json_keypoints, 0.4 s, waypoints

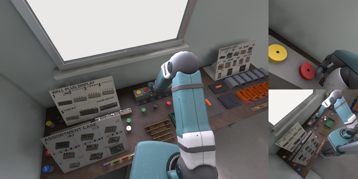R 583 183 86, 0 0 -100, 95 30 0, 29, tips 16 16 107, 16 77 107, 6 44 74. Base. Camera 11 188 910, 56 12 -82, 21 -98 0
{"arm": {"points": [582.1, 182.9, 205.9, 559.0, 175.7, 85.9, 606.0, 190.7, 86.0], "thumb": [15.7, 16.2, 106.8], "index": [16.0, 77.2, 107.4], "middle": [6.5, 43.9, 74.4]}, "base": [0.0, 0.0, 0.000]}

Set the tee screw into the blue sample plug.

{"arm": {"points": [591.7, 201.9, 219.2, 568.7, 194.0, 99.2, 615.4, 210.1, 99.3], "thumb": [15.5, 15.7, 106.7], "index": [15.9, 77.6, 107.3], "middle": [6.5, 43.9, 73.7]}, "base": [0.1, 0.0, 0.000]}
